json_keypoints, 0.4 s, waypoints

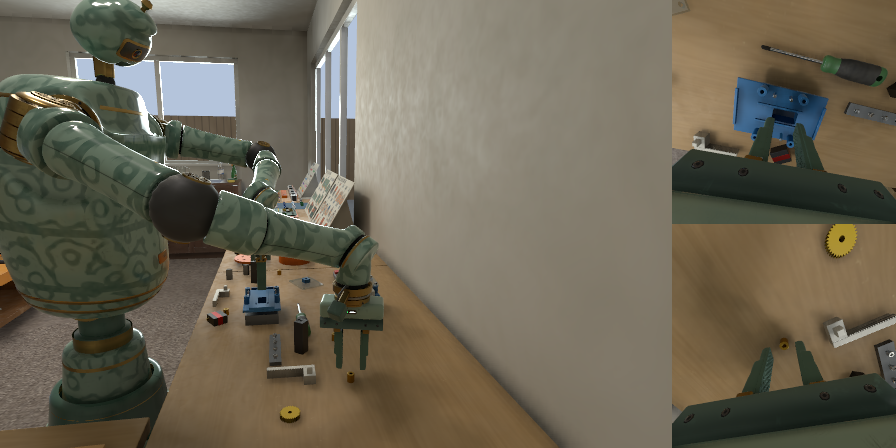R 558 -279 822, 0 0 -100, -98 20 0, 32. L 376 27 870, 0 0 -100, 6 -100 0, 28. Base. Camera 455 -958 1216, 11 97 -20, 99 -11 1
{"right": {"points": [558.2, -279.8, 941.8, 583.7, -284.6, 821.8, 532.7, -274.0, 821.8]}, "left": {"points": [376.1, 26.8, 990.5, 377.0, 3.0, 870.4, 374.3, 50.7, 870.5]}, "base": [0.0, 0.0, 0.000]}

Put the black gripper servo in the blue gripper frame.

{"right": {"points": [558.2, -279.8, 941.7, 583.7, -284.6, 821.7, 532.7, -274.0, 821.7]}, "left": {"points": [340.5, 18.8, 989.9, 342.2, -18.2, 869.9, 338.0, 55.9, 869.9]}, "base": [0.2, -0.2, 0.000]}
